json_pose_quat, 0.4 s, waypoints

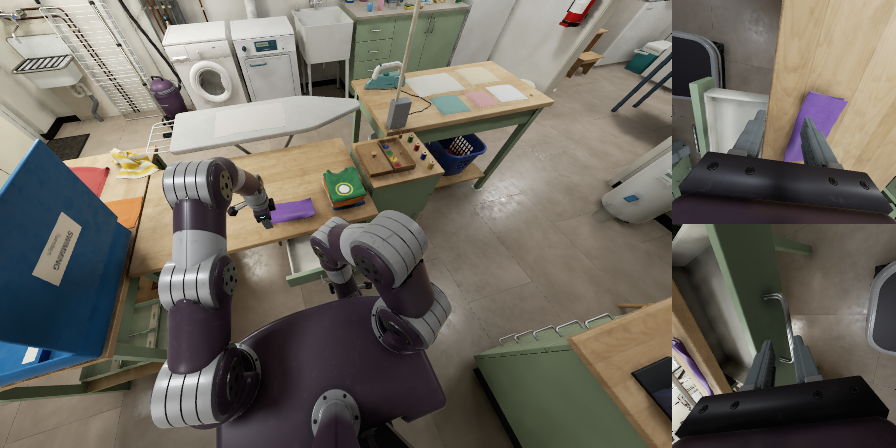R 311 -119 763, 57 0 -82, -82 0 -57, 28. L 559 87 931, 14 0 -99, 99 -1 14, 50. Base. Camera 11 -21 1642, 53 -16 -83, -29 -96 0
{"right": {"position": [0.311, -0.119, 0.763], "rotation": [0.209, -0.675, 0.675, -0.210], "gripper": 0.028}, "left": {"position": [0.559, 0.087, 0.931], "rotation": [0.050, 0.708, 0.703, 0.050], "gripper": 0.050}, "base": [0.000, 0.000, 0.000]}

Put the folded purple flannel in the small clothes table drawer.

{"right": {"position": [0.313, -0.118, 0.826], "rotation": [0.163, -0.685, 0.690, -0.166]}}
